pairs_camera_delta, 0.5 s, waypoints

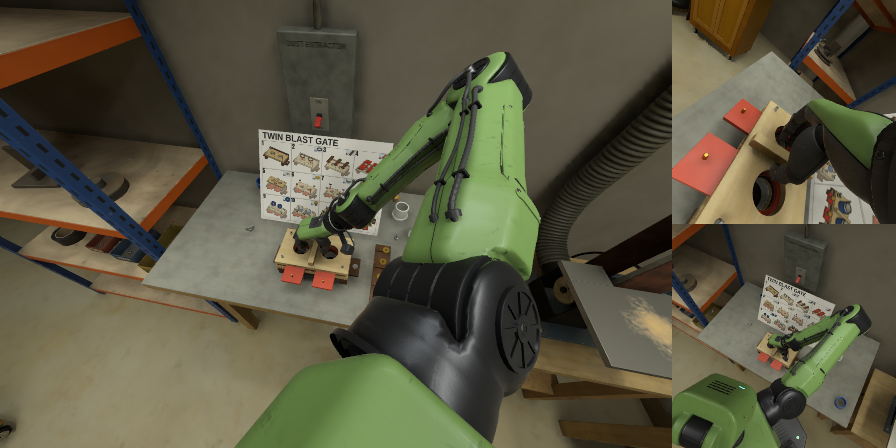R -65 69 653, -1 55 83, -98 -18 10, 40, tips 15 19 124, 21 74 125, 3 74 126, -13 75 122. Base. Head -49 52. Camera 642, 0 -62 -78

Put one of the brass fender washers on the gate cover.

position x=-1 y=-44 z=-56 rotation rx=+0.2 ry=+0.1 rz=+0.1 grip=-1 thumb thumb_x=+0 thumb_y=+0 thumb_z=+0 index index_x=+0 index_y=+0 index_z=+0 middle middle_x=+0 middle_y=-1 middle_z=+0 ring ring_x=+0 ring_y=+0 ring_z=+0 | base forward=+0 left=+0 turn_left=+0.0
